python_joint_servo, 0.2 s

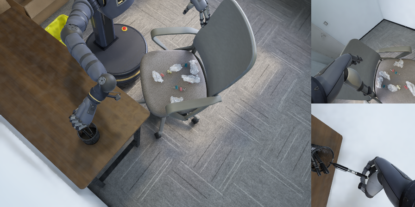R joints 125 51 -131 45 -130 86 -168, 514 -738 981, -60 -58 -55, 69 -72 0, 0, tips 18 35 106, 19 55 107, 6 45 63, -10 43 56, -22 42 51. L joints 101 11 -56 79 57 -110 54, 584 29 1005, 0 0 -100, -100 0 0, 96, tips 15 12 123, 21 -106 124, 4 -106 125, -13 -107 122, -28 -104 102. Torso joints 440. Camera 930 -815 1927, -20 35 -92, 78 63 7
right.servo_j([2.185, 0.889, -2.284, 0.786, -2.265, 1.496, -2.935])
right.gripper.move(0.000)
right.move_thumb(0.018, 0.035, 0.106)
right.move_index(0.019, 0.055, 0.107)
right.move_middle(0.006, 0.045, 0.063)
right.move_ring(-0.010, 0.043, 0.056)
right.move_little(-0.022, 0.042, 0.051)
left.servo_j([1.758, 0.197, -0.977, 1.386, 1.003, -1.921, 0.948])
left.gripper.move(0.096)
left.move_thumb(0.015, 0.012, 0.123)
left.move_index(0.021, -0.106, 0.124)
left.move_middle(0.004, -0.106, 0.125)
left.move_ring(-0.013, -0.107, 0.122)
left.move_little(-0.028, -0.104, 0.102)
torso.move(0.440)

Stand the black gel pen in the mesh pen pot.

right.servo_j([2.196, 0.894, -2.296, 0.831, -2.289, 1.515, -2.905])
right.move_thumb(0.018, 0.039, 0.104)
right.move_index(0.019, 0.051, 0.105)
right.move_ring(-0.011, 0.043, 0.055)
